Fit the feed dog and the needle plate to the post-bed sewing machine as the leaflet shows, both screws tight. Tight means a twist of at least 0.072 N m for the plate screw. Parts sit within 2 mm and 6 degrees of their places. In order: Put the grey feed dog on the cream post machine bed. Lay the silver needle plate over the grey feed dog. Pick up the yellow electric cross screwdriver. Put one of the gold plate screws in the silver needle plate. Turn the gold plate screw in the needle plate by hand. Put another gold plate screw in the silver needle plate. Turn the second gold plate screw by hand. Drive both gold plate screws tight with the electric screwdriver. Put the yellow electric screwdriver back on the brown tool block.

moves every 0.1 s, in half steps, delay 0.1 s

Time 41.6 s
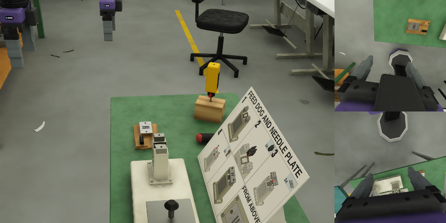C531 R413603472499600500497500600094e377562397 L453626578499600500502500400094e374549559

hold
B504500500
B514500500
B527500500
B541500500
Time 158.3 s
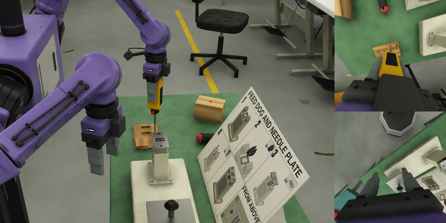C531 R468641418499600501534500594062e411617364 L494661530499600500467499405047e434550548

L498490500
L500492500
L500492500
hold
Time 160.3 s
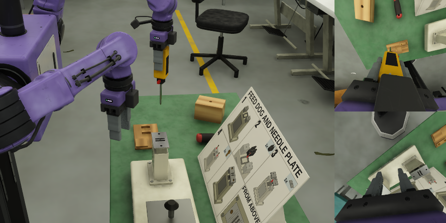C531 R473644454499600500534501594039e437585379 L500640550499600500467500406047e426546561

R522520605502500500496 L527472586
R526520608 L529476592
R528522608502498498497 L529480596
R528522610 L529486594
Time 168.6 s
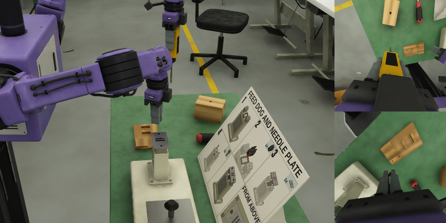C531 R495674517499600501533499594008e474593438 L509636578499600501467500405047e430549573

R501416448
R503428444
R503444438
R506456430
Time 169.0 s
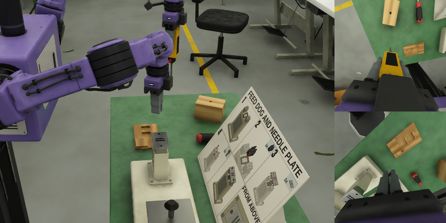C531 R495662510500600501533499594008e471586430 L509636578499600501467500405047e430549573

R506464420
R509468412
R507472404
R505476400
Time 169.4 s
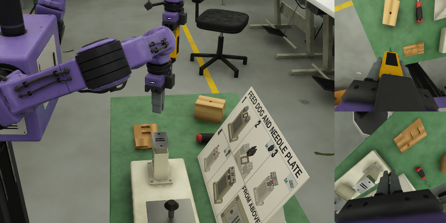C531 R497656498499600501533499594008e468583418 L509636578499600500467500405047e430549574

R503484400
R503494400
R505508404
R507516408
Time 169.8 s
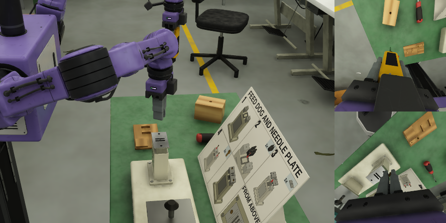C531 R498654481499600501533499594008e462583406 L508636578499600501467500405047e430549574

R507522416
R506522426
R505520440
R504516456
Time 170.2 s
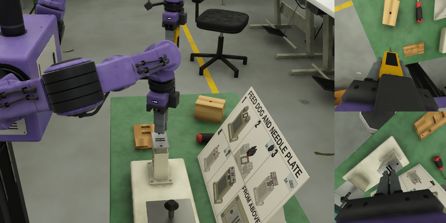C531 R499657470499600501533499594008e458585397 L509636578499600501467500405047e430549573

R503512474
R501506488
hold
hold
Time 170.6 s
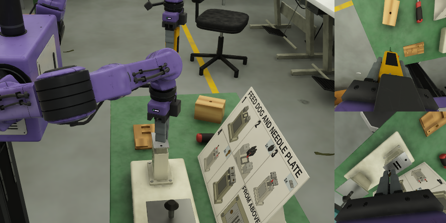C531 R499659465499600501533500594008e457586395 L509636578499600501467500405047e430549573

hold
R500502498
R500504498
R500506496
R500508498
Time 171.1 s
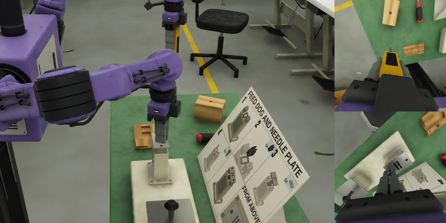C531 R499659465499600500533500594008e457586395 L509636578499600501467500405047e430549573

R498510498
R498510498
R498508498
R498506498
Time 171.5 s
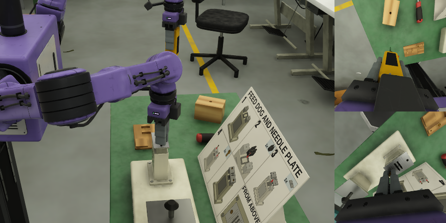C531 R499661465499600500533500594008e457586395 L509636578499600501467500405047e430549573

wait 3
R500500500
hold
hold
R500500500
R500502500
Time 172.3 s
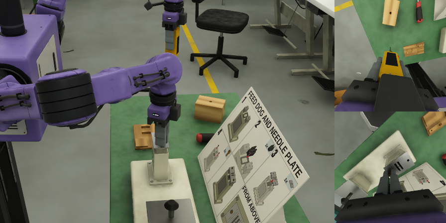C531 R499661465499600500533500594008e457587395 L509636578499600501467500405047e430549573

hold
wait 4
R498500502
R498502502
hold
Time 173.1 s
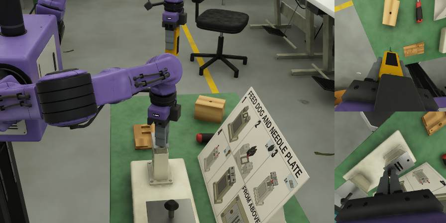C531 R499662465499600500533500594008e457587395 L509636578499600501467500405047e430549573

R500504500
hold
R498504500
hold
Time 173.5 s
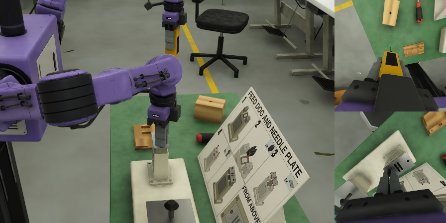C531 R499662465499600500533500594008e458587395 L509636578499600501467500405047e430549573

hold
R498502500
hold
hold
R500502500
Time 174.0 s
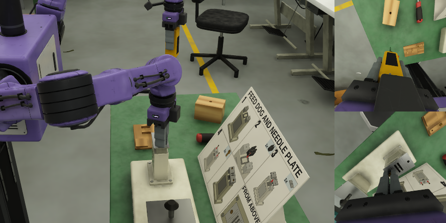C531 R499663465499600500533500594008e458587395 L509636578499600501467500405047e430549573

hold
R500502500
hold
R500502500
hold
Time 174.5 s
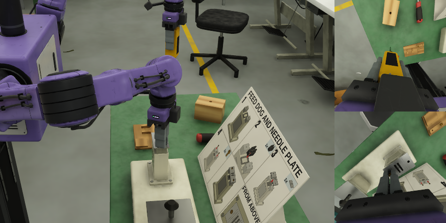C531 R499663465499600500533500594008e458587395 L509636578499600501467500405047e430549573

R498502498
R498502498
hold
R500502500
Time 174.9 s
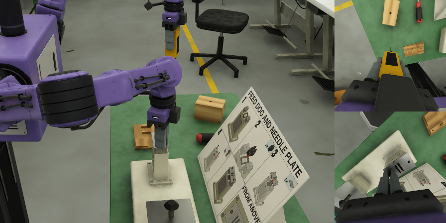C531 R499663465499600501533500594008e458588395 L509636578499600501467500405047e430549573

R500500500
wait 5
R500500500500500500505
hold
hold
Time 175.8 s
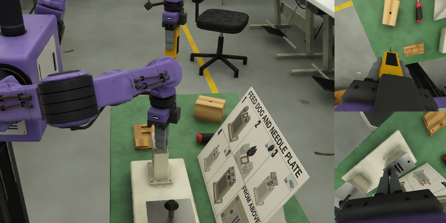C531 R499663465499600501533500594013e458588395 L508636578499600501467500406047e430549573

hold
R498500500500500500503
R498498500
R498494500
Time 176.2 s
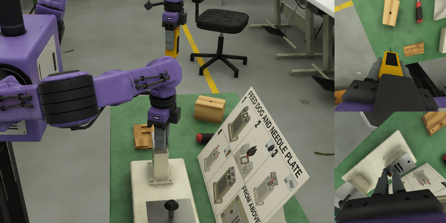C531 R499663465499600501533500594016e458588395 L509636578499600501467500405047e430549573

hold
hold
hold
hold
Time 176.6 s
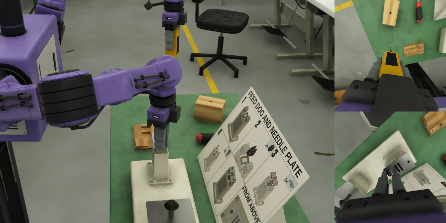C531 R499663465499600500533500594016e458587395 L509636578499600501467500405047e430549573

R498500500500500500497
hold
R498500500500500500497
R500500500500500500497
hold
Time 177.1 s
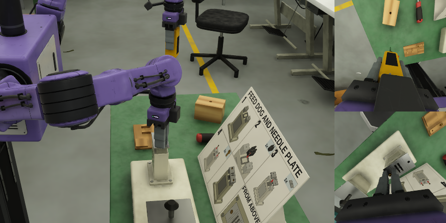C531 R499663465499600500533500594010e458587395 L508636578499600501467500405047e430549573

R500500500500500500497
hold
hold
hold
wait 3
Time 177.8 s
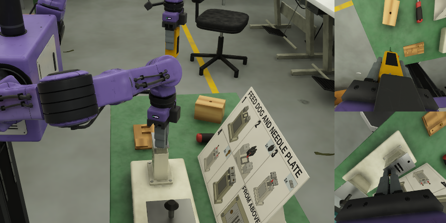C531 R499663465499600500533500594008e458587395 L509636578499600501467500406047e430549573

hold
hold
hold
hold
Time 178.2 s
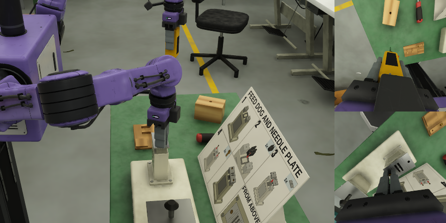C531 R499663465499600500533500594008e458587395 L508636578499600501467500405047e430549573

hold
hold
hold
hold
hold
